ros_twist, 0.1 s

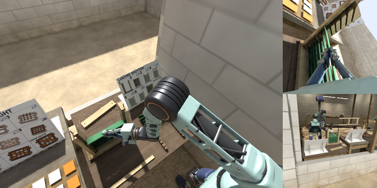R 548 303 233, 62 70 -36, 50 0 87, 4. Base. Camera 225 285 948, 50 -34 -79, -55 -83 1

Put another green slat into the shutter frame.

twist: {linear: {x: 0.048, y: -0.004, z: -0.021}, angular: {x: 0.00, y: 0.00, z: 0.00}}
gripper: {position: 0.000}
cmd_vel: {linear: {x: 0.000, y: 0.000}, angular: {z: 0.00}}
